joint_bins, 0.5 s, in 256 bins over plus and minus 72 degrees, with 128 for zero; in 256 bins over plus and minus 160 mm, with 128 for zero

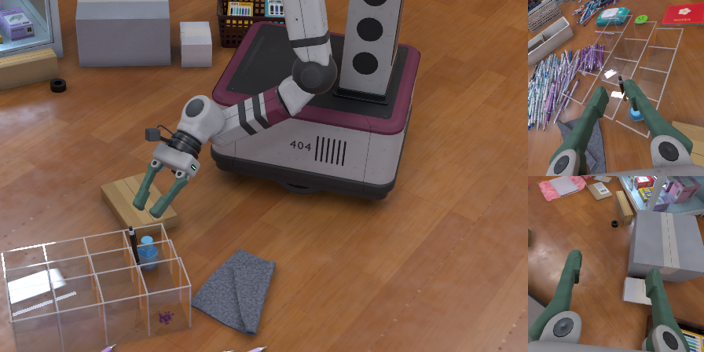R joints -21 36 103 -108 38 -34, 372 -264 284, 70 38 -61, 34 -92 -19, 100. L joints -24 14 80 -54 -50 -79, 231 510 177, 27 79 -55, 92 -37 -8, 27. Torso joints 223. Camera -262 1735 1275, 17 -77 -61, -97 -25 5

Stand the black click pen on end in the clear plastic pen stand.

128 128 128 128 128 128 255 121 139 176 178 95 88 152 128
